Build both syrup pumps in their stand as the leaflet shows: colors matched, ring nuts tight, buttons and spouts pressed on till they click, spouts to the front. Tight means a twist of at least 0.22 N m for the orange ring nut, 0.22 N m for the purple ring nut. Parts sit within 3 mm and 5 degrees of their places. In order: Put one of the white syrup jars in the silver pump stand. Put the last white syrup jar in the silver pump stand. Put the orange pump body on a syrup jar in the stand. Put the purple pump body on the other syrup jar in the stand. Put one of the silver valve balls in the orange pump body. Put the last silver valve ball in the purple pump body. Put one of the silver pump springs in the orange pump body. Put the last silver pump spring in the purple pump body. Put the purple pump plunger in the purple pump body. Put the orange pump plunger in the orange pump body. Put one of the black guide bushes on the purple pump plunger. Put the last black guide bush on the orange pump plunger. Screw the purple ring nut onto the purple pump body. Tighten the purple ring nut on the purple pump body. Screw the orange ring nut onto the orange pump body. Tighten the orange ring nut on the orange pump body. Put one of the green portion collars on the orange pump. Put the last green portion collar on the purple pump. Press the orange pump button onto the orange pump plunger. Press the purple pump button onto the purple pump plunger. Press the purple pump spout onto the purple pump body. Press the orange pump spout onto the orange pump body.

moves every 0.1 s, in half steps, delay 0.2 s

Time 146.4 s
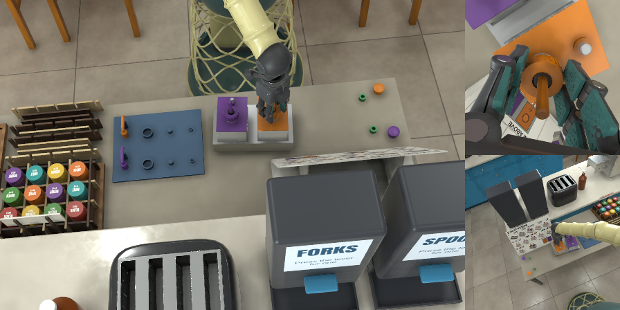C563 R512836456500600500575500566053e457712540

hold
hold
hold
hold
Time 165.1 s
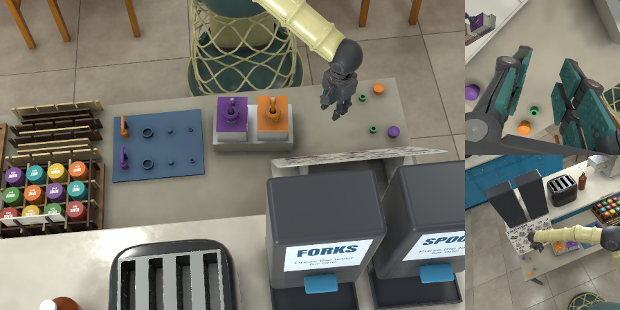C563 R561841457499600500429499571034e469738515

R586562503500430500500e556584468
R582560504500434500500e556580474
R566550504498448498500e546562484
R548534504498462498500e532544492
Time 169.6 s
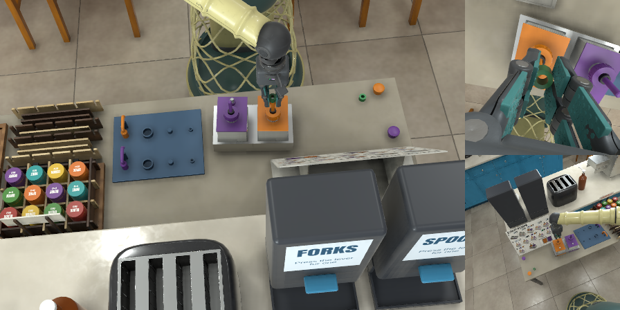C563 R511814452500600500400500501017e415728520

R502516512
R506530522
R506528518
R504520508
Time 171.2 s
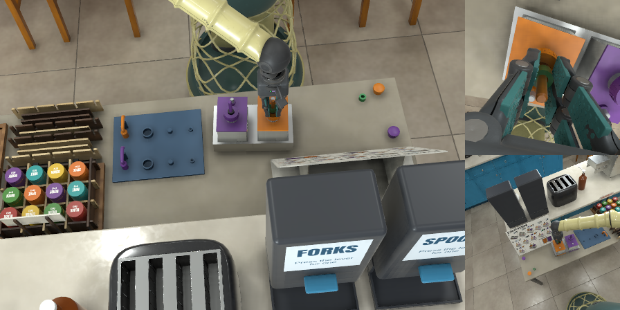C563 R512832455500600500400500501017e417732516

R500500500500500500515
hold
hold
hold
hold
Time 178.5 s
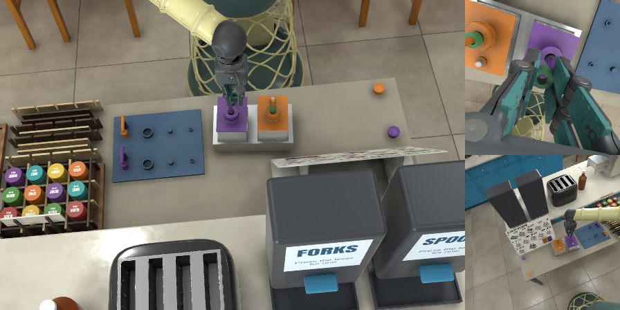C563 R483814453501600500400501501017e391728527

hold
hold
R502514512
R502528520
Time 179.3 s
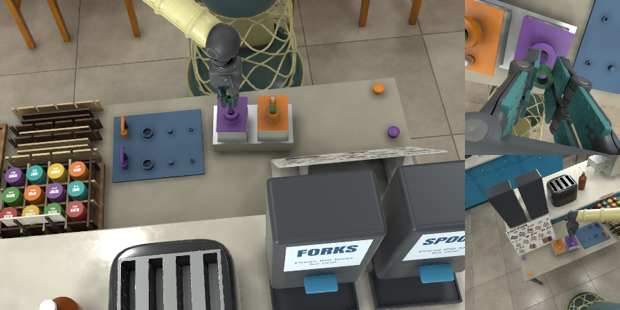C563 R482819455500600500400500501017e391728527

R500538500e502512488
R500542500e504512486
R502534500e502510488
R500520500e502506492
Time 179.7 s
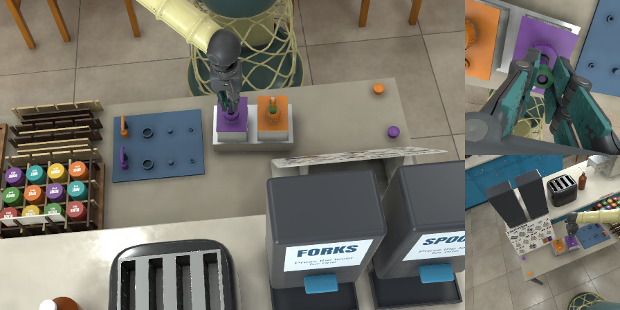C563 R482826456500600500400500501017e391731525

R500516502e502504496
R502514502e502504496
R502508500e502504496
R500502500
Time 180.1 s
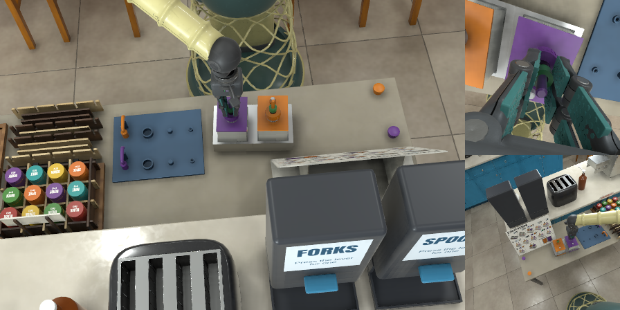C563 R482832456500600500400500501017e391732523

hold
hold
R500500500500500500515
hold
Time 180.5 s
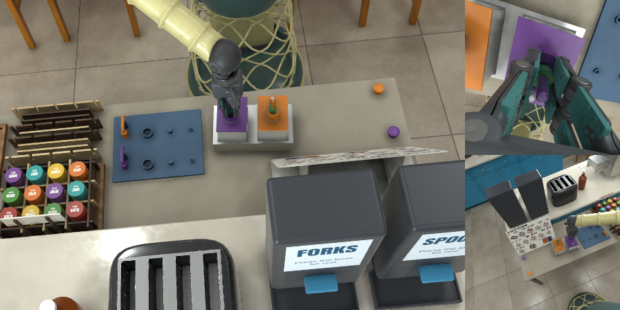C563 R482832456500600500400500501017e391732523

hold
hold
hold
hold
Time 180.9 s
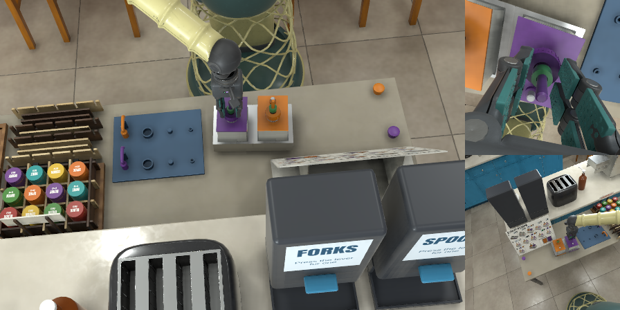C563 R482832456500600500400501501032e391732523

R502454502
R506414502e500474526
R530416510e516476518
R558450514e542480502
R586480517e564482490
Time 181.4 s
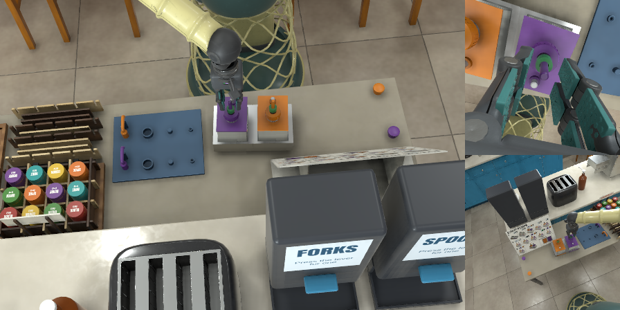C563 R484819457501600500400501501032e392728527

R598494521e574488484
R602498525e578492484
R602500523e580494486
R602502523e580496488
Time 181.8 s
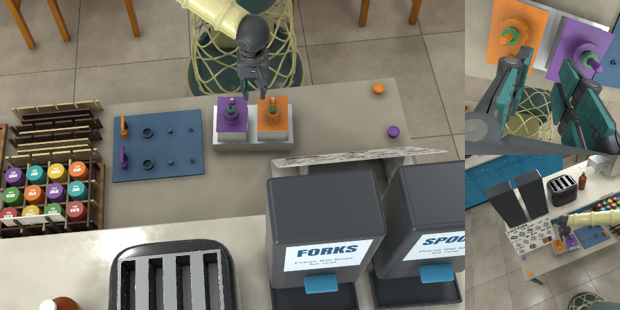C563 R505816461500600500400500501032e408725524

R602506525e582498487
R600516525e582504485
R598526523e582510485
R594532521e580514485
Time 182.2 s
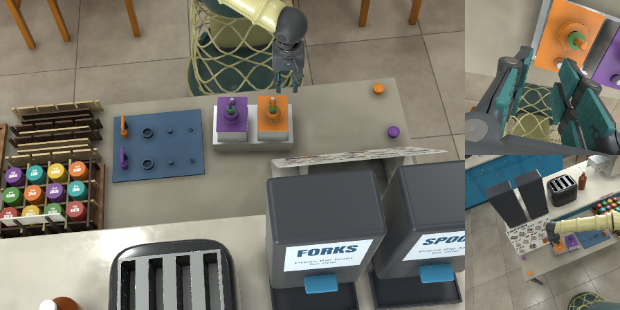C563 R527818466500600500400500501032e426724521

R588534521e576516488
R568528518e560514490
R546520512e540510494
R522508506
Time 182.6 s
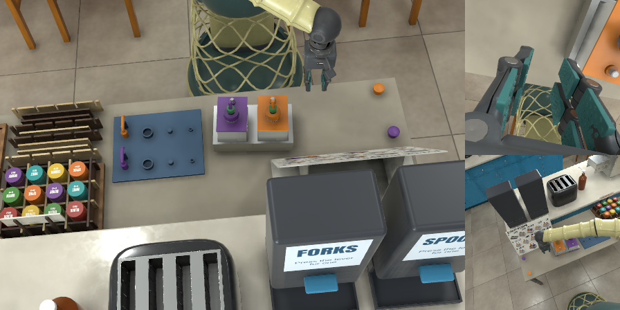C563 R546825470500600500400500501032e443728519

R506502502
hold
R500500500
B500500501
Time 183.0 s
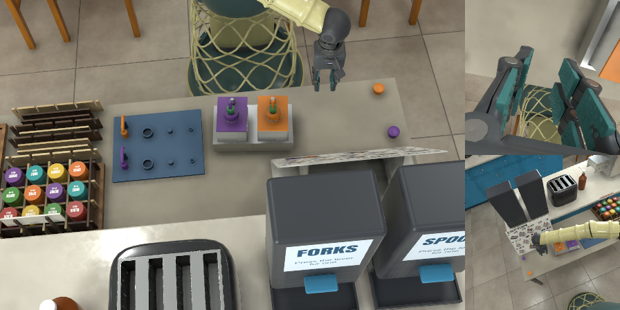C563 R549826471500600500400500501032e445728519

B500500511
B500500528
R504500502 B500500543
R506502502 B500500549
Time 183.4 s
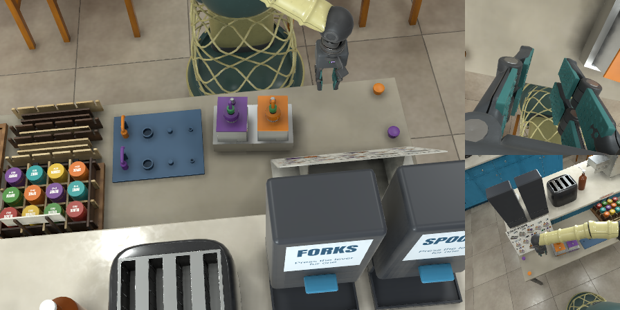C563 R555826473501600500400501497032e450728517

B500500544
B500500530
B500500513
R494498497
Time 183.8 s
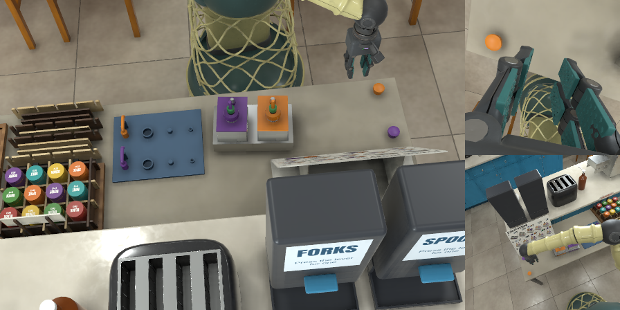C563 R575826483500600500401500484032e465728513

hold
hold
hold
R526538512500506500516
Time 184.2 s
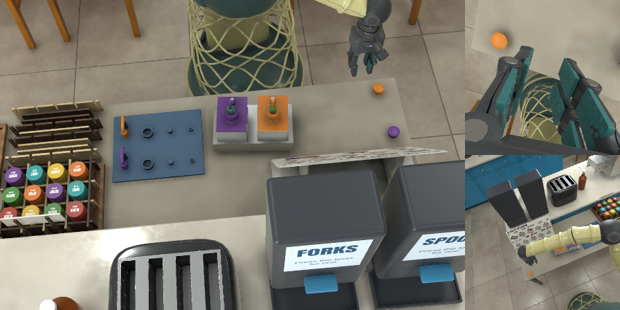C563 R575826483500600500401500484032e465728513

R551574523500512500500
R563592527500512500500e576536496
R563588527500512500500e574540496
R555582525500512498500e573538500
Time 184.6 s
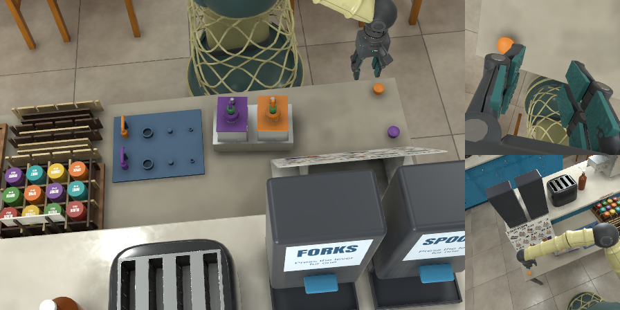C563 R584839487500600500400500491048e476733513

R553576525500512498500e566536503
R543560519498510500500e552530502
R528540513498506500500e536520504
R513520508
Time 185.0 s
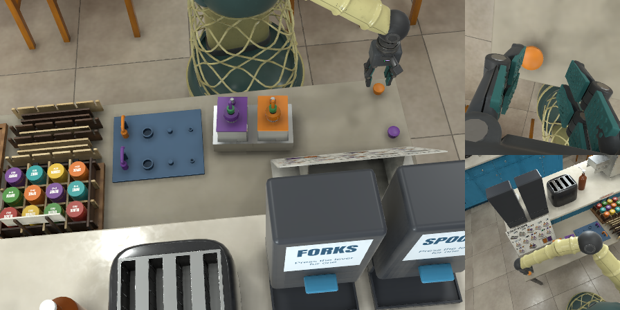C563 R595855492500600500400500499048e491741513

hold
hold
hold
R500522498
R500546498
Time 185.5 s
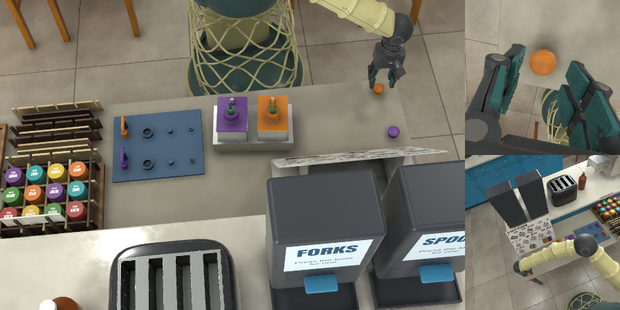C563 R597858493500600500400500500048e493742513

R500552498
R500540498
R498522500
hold
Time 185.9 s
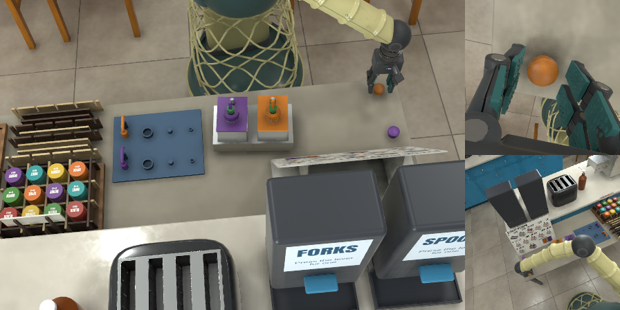C563 R597867493500600500400500500048e496746512

hold
R500498500500500500477
hold
hold
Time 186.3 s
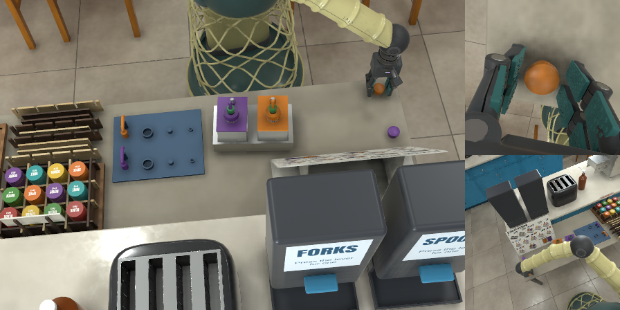C563 R597868493500600500400500500048e497746512

hold
hold
R502500502
hold
R500500500500500500490
